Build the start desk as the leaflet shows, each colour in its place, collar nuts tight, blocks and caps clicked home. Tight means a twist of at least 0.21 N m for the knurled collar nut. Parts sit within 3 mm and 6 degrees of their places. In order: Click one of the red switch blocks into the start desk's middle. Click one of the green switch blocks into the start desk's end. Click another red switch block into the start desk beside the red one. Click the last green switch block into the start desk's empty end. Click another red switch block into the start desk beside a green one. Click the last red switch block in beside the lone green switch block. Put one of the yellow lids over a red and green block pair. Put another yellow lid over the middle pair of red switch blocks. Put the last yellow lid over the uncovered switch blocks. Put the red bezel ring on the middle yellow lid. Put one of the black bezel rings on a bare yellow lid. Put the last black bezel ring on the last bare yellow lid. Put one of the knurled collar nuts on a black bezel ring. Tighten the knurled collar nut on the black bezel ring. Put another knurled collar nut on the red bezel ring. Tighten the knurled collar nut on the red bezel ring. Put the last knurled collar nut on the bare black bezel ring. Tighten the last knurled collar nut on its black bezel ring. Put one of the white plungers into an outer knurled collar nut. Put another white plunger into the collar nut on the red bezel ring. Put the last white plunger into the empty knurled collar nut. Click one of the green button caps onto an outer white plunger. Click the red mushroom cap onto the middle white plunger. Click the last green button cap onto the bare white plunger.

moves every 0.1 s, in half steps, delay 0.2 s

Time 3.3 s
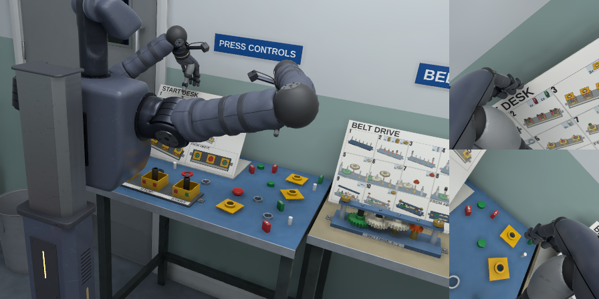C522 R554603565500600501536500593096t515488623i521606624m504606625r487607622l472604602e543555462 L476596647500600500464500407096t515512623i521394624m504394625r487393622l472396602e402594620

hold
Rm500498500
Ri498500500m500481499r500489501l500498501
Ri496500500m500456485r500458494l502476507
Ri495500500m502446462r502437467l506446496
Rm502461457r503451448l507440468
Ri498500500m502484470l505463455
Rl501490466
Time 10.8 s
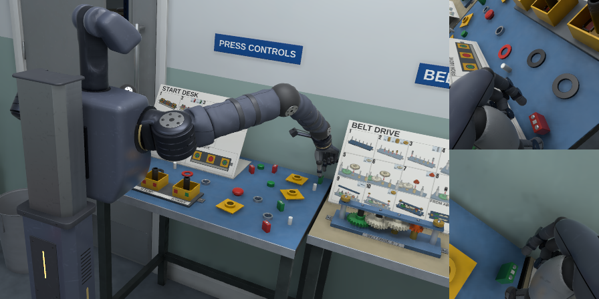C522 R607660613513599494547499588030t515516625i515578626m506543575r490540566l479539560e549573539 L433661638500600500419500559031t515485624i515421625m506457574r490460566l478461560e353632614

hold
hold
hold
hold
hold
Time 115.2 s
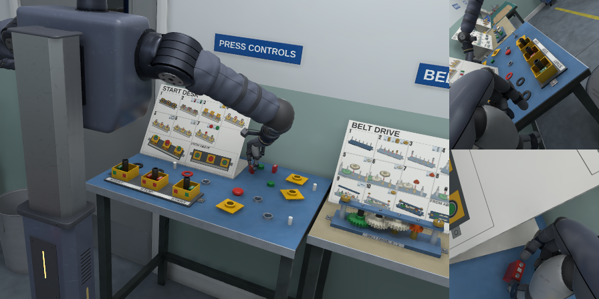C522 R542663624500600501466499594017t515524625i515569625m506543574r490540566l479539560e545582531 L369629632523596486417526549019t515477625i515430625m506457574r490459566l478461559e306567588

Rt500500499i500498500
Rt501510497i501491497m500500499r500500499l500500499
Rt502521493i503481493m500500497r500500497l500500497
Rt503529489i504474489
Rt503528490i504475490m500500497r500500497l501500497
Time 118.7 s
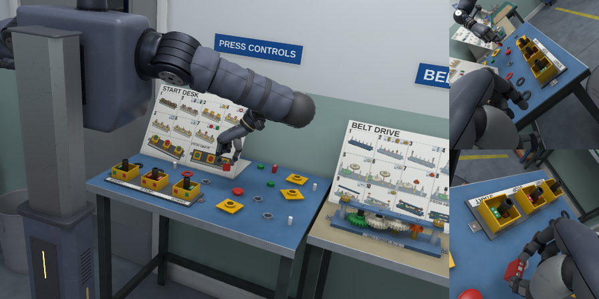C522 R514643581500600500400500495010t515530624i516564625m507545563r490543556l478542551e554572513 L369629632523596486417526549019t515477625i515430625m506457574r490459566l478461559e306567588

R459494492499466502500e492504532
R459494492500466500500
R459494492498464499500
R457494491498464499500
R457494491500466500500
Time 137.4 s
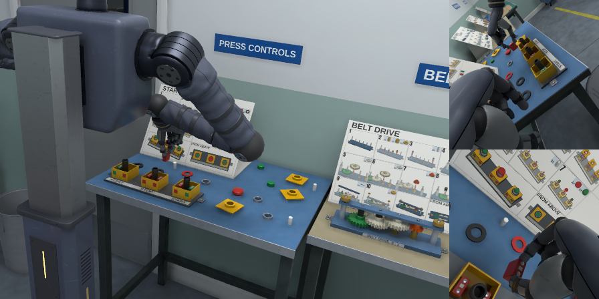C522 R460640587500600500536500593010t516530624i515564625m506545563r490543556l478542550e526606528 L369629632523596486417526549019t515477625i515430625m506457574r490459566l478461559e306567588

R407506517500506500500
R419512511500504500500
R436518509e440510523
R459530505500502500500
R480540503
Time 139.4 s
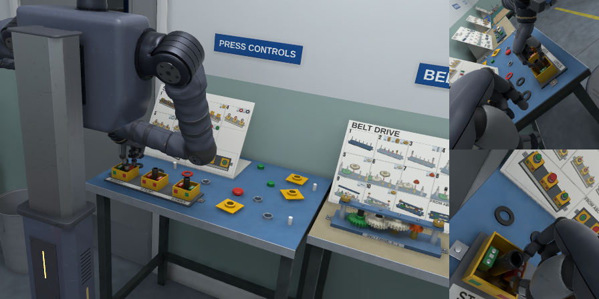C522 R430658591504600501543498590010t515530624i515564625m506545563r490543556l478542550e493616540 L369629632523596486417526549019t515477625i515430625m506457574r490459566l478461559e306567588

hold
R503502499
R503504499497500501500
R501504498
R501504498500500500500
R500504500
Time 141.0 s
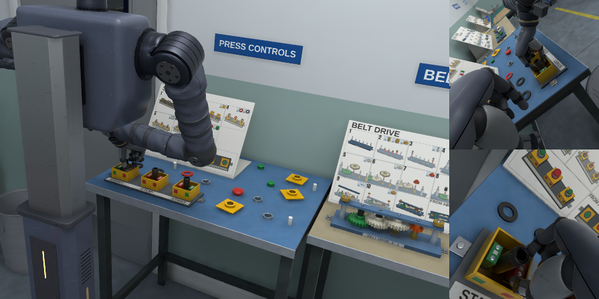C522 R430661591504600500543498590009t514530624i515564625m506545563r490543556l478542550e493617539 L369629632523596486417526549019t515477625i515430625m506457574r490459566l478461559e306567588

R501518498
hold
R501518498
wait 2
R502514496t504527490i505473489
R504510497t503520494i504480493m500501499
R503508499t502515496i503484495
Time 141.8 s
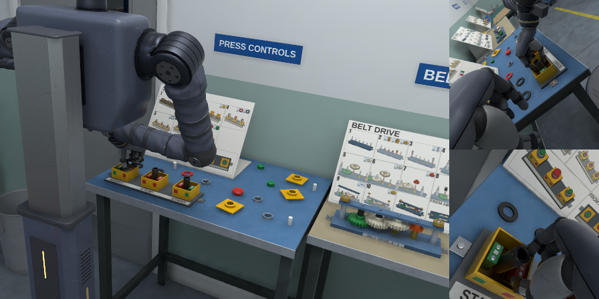C522 R430661591504600501544498590009t514530624i515564625m506545563r490543556l478542550e493617538 L369629632523596486417526549019t515477625i515430625m506457574r490459566l478461559e306567588

R503504499t502512497i502487497
R501504498t501510497i501490497
Rt500508498i500492498
Rt500507498i500493498m500500501
Rt500506499m500499501l500500501
Rt501505499i501494499m500499502r500500501
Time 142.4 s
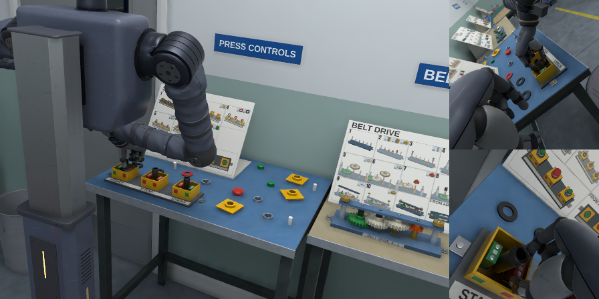C522 R430661591504600500543498590011t515529624i515565625m506546562r490543556l478542550e493617538 L369629632523596486417526549019t515477625i515430625m506457574r490459566l478461559e306567588

Rm500499502r500500502l501499502
Rt501504499i501495499m500500503r500499502l501499502
R501500498t500504499r500499502
R501498498m500500502l500500501
R501496498r500500501l500500501
R501494498m500500501
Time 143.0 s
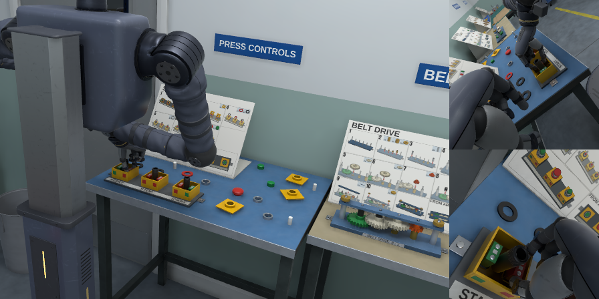C522 R430660591504600500543498590011t515529624i515566625m506544566r490542559l478541553e493617538 L369629632523596486417526549019t515477625i515430625m506457574r490459566l478461559e306567588

R501494498m500500501r500500501
Rl501500501
Rm500500501
hold
R500494500t500502500i500496499
R502486501t500501500i500499500
R503476499t500499500i500501500
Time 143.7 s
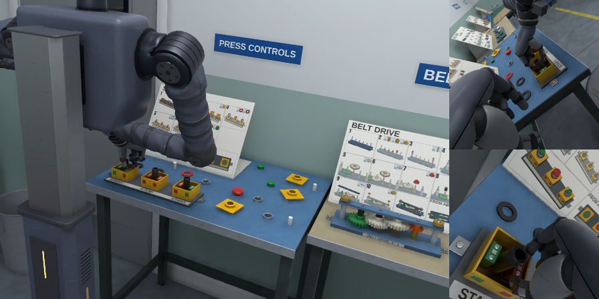C522 R430660591504600500543499590011t515529624i516566626m506544567r490542560l479541554e493617538 L369629632523596486417526549019t515477625i515430625m506457574r490459566l478461559e306567588

R505470498t500498500i500502500e508494511
R510466498500496500500t500493500i500506500m500500502r500500502l500499501
R522460498499490502500m500499503l500499503
R536458496501486503500t500495500m500499504r500500502l500499504
R551460489500480504500m500500504r500500502
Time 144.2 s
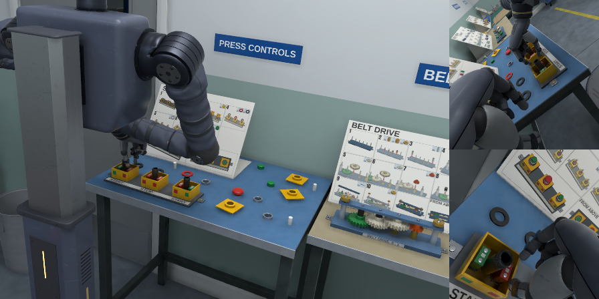C522 R432652590504600500541499591018t515525624i516570626m506544569r490542561l479540555e495616540 L369629632523596486417526549019t515477625i515430625m506457574r490459566l478461559e306567588

R565464480500474504500m500500503r500500502e594470480
R577476475501474503500r500500502l500500501
R582490469499476502500m500500501
R585498464499478502500r500499501e605450438
R587502460500478500500r500499501
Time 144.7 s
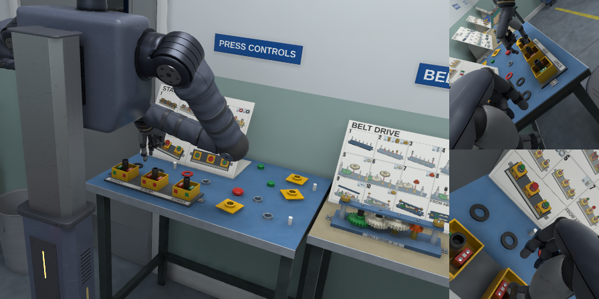C522 R449644586501600501521499598022t515521624i516572626m506543573r490542564l479539559e516609536 L369629632523596486417526549019t515477625i515430625m506457574r490459566l478461559e306567588

R588502463500478500500i499500500
R589502465500480500500
R589502465500480500500e575412418
R589504465499478502500
R591504460499478502500
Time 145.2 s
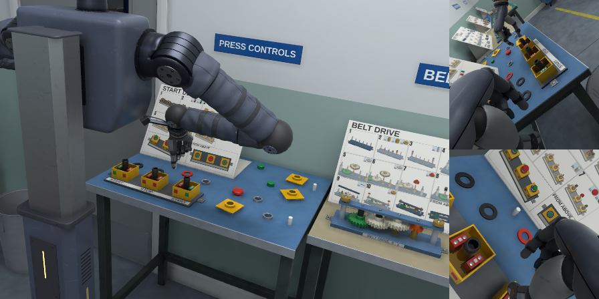C522 R473644576500600501501499600022t515521624i515573626m506543574r490541566l478539559e543593515 L370629632523596486417526549019t515477625i515430625m506457574r490459566l478461559e306567588

R593504457500480500500
R590506459500482500500
R584512461500482500500
R580522461500486500500
R576534459499492502500
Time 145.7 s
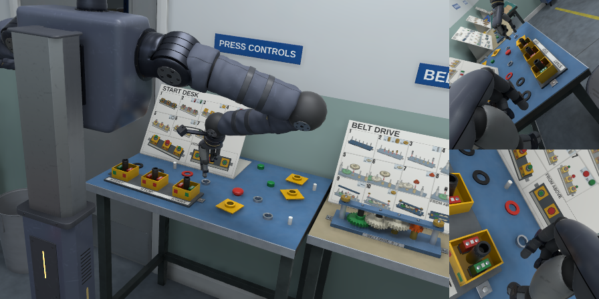C522 R498645565500600500481500598022t515521624i515573626m506543574r490541566l478539559e555566492 L369629632523596486417526549019t515477625i515430625m506457574r490459566l478461559e306567588

R569542460
R561544462500498500500
R548538469
R534528479
R519516490
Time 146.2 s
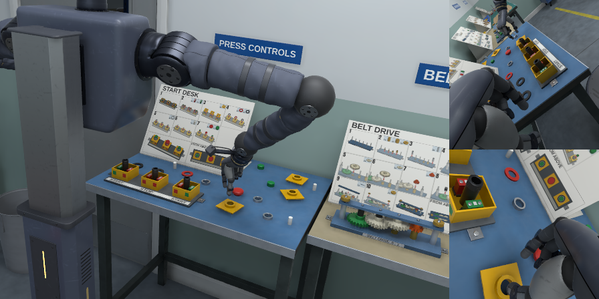C522 R517655554500600500475500597022t515521624i515573626m506543574r490541566l478539559e555555480 L370629632523596486417526549019t515477625i515430625m506457574r490459566l478461559e306567588

hold
hold
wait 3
Rt500496501i501505501m499500505
Rt500486502i502514502m499505523
Rt500475500i505525500m498528543
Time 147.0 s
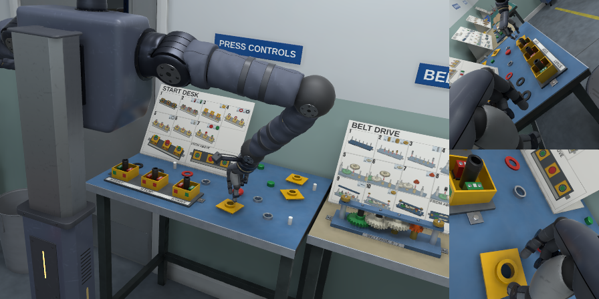C522 R521658552500600500475500597022t515521624i515573626m506543574r490541566l478539559e555554479 L369629632523596486417526549019t515477625i515430625m506457574r490459566l478461559e306567588

Rt500473498i506526497m499552543
Rt501480497i506517497m500550525
Ri504508498m503535507
Rt500497499m502517500
hold
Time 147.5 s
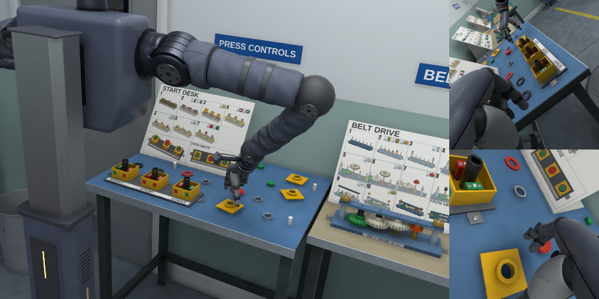C522 R521658552500600500475500597096t515489623i522605625m505595626r490541566l478539559e555554480 L369629632523596486417526549019t515477625i515430625m506457574r490459566l478461559e306567588

Rt500504501i500493501m500496499
R497506501t500512501i500485501m500489500
R496512503t500516501i500486501m500488500
R496516503t500513500i500489500m500488500
R495518502t500512500i500489500m500488500
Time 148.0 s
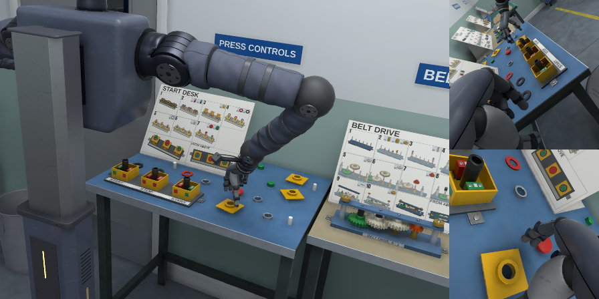C522 R520659552500600500475500597084t515496624i523594626m506597625r490541566l478539559e555555480 L369629632523596486417526549019t515477625i515430625m506457574r490459566l478461559e306567588

R496520503t500506500i500496500m500489500
R499520502t500506500i500496500m500495500
R498518499m500499500
R498512499t500511499i500494499m500497499r500500499l500500499
R499506502t500502500i500499500m500498500r500500501l501500500
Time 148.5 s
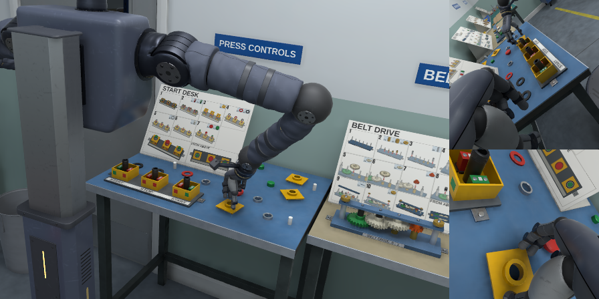C522 R519664553500600500475500597057t515511624i523583626m506583625r490541566l478539559e555559482 L369629632523596486417526549019t515477625i515430625m506457574r490459566l478461559e306567588

Rt500498500m500499500
Rl500500501
Ri501501500
Rt500504500i501496500m500496500
Rt500505500i500495500
Rt500505500i500495500m500495500
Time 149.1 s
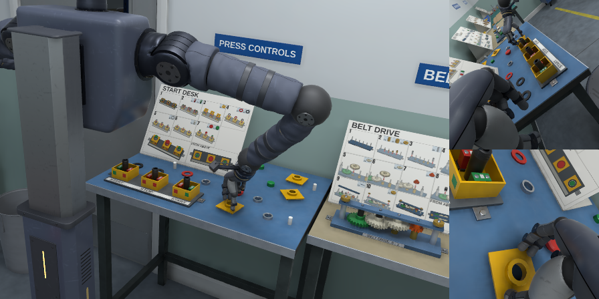C522 R519665553500600500475500597053t515513624i524581625m506581625r490541566l479539560e555560482 L369629632523596486417526549019t515477625i515430625m506457574r490459566l478461559e306567588

Rt500504500i500495500m500495500
Rt500504500i500495500m500496500
Ri500494500m500496500
Rt500504500i500494500m500496500
Rt500499500i500494500m500496500
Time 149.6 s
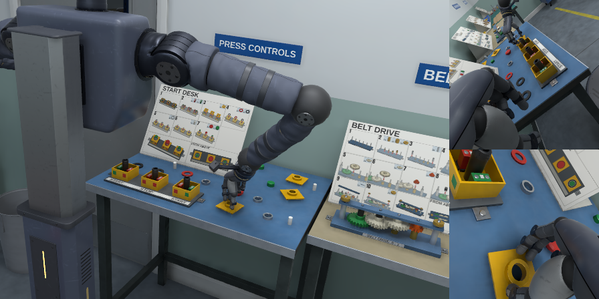C522 R519665553500600500475500597039t515519624i524574626m506573625r490541566l478539560e555560482 L369629632523596486417526549019t515477625i515430625m506457574r490459566l478461559e306567588

Ri500494500m500496500
Ri500494500m500496500
Ri500493499m500496500
R501502498i500493499m500496500
Ri499499500m500495500
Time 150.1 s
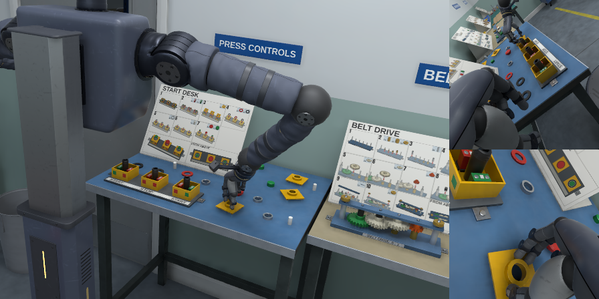C522 R519665553500600500475500597033t515519624i524566626m506567625r490541566l478539560e555560482 L369629632523596486417526549019t515477625i515430625m506457574r490459566l478461559e306567588

Rt500502500i499499500m500501500
R499498497t500509499i499497499m500498499r500500499l500500499
R498492499t501516498i499493498m500495498r500500497l501500497
R497482501t501519496i499491497m500492497
R497476501i499491497r500500497l501501497
R497472501t502518496i498489497m500490497r500500497
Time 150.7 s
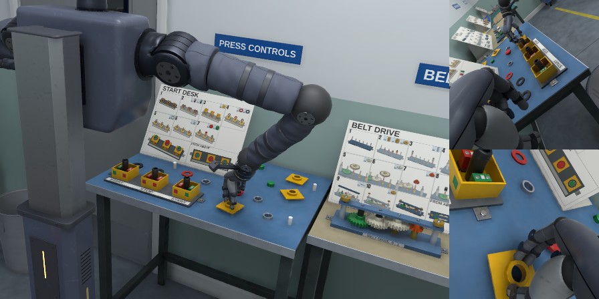C522 R519665553500600500475500597029t515520624i524563626m506565625r490541565l479539558e555560482 L369629632523596486417526549019t515477625i515430625m506457574r490459566l478461559e306567588

R498474499t501510498r500500497l500500498
R498486499t500505499i499496499m500496499r500500497l500500498
R500496500t499492504i501504503m500502503r500500505l500499504
Rt499495504i502503503m500501503l500499505
Rt499497503i501501502m500500503
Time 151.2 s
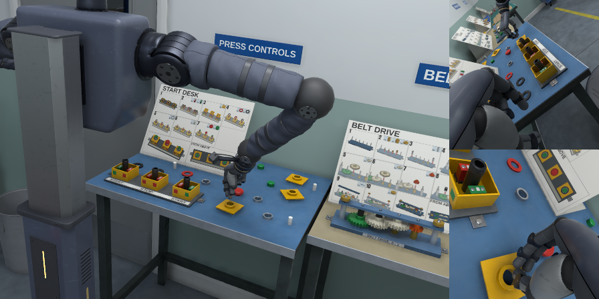C522 R519659553500600500475500597000t516539621i522552622m506555622r490540560l479540555e555556480 L369629632523596486417526549019t515477625i515430625m506457574r490459566l478461559e306567588

Rt500505500i501496500m500496500
Rt500506500i500495500m500495500
Rt500498500i500504500m500506500
R503506499502500501500t500487500i500512499m500516500
R504512497504500502500t500479500i501522501m500522500
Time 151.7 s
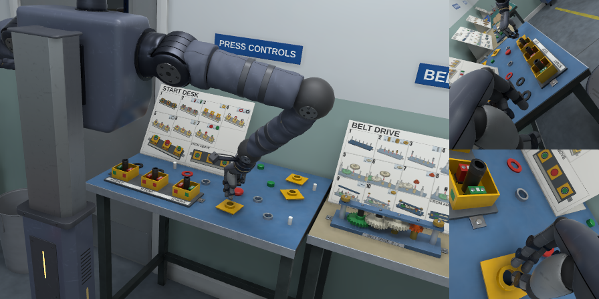C522 R519659553500600500475500597000t515537624i524552626m506553625r490540566l479539559e555556480 L369629632523596486417526549019t515477625i515430625m506457574r490459566l478461559e306567588

R504516497t500479500i500522500m500520500
R505520498504502500500i500517500m500513500
R503522499
R499522497
R498516499m500501500
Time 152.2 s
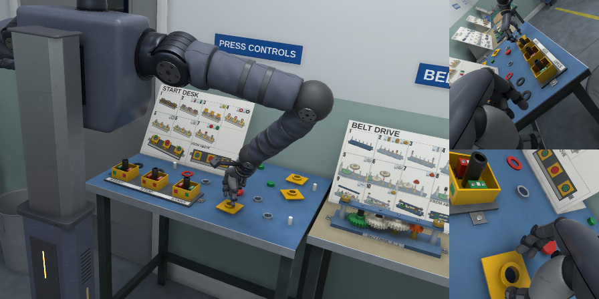C522 R519662553499600503476497597049t515514625i524578626m506579625r490541566l479539559e555558480 L369629632523596486417526549019t515477625i515430625m506457574r490459566l478461559e306567588

R500512500
hold
Rt500501500
hold
hold
